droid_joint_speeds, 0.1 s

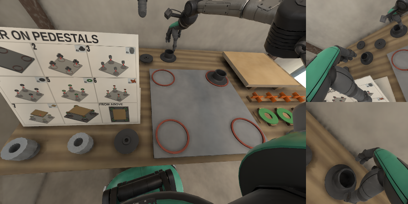R joints -55 147 49 53 113 -41 15, 765 -313 70, 0 0 -100, 100 0 0, 84, tips 15 -2 124, 24 97 125, 7 97 126, -10 40 66, -21 39 60. L joints 119 6 -61 90 64 -115 73, 491 -72 317, 0 0 -100, -100 0 0, 96, tips 15 12 123, 21 -106 124, 4 -106 125, -13 -107 122, -28 -104 102. Torso joints 135. Base. Head -16 41. Camera 196 -23 378, 52 -21 -83, -26 -96 7

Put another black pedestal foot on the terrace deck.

[0.01, -0.01, -0.01, 0.02, -0.01, 0.00, 0.01, 0.12, 0.000, 0.000, 0.000, 0.000, 0.000, 0.000, 0.000, 0.000, 0.000, 0.000, 0.000, 0.000, 0.000, 0.000, 0.000, 0.00, 0.00, 0.00, 0.01, 0.00, 0.00, 0.00, 0.00, 0.000, 0.000, 0.000, 0.000, 0.000, 0.000, 0.000, 0.000, 0.000, 0.000, 0.000, 0.000, 0.000, 0.000, 0.000, 0.000, 0.000, 0.000, 0.00, 0.00, 0.00]
